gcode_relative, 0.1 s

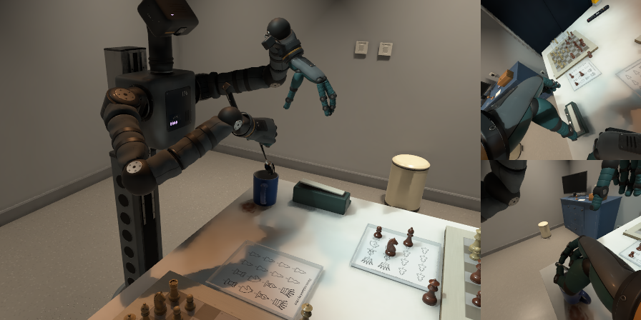R 363 67 219, -42 61 -67, 74 66 14, 0, tips 18 35 107, 20 53 108, 7 45 63, -10 42 57, -22 41 51. L 509 58 332, 0 0 -100, -100 0 0, 96, tips 15 12 123, 21 -106 124, 4 -106 125, -13 -107 122, -28 -104 102. Camera 816 -872 566, -45 81 -38, 87 49 2

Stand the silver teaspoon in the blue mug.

T1 G91 G1 X-7.2 Y5.4 Z1.7 A2.7 B1.8 C1.2 S0.2
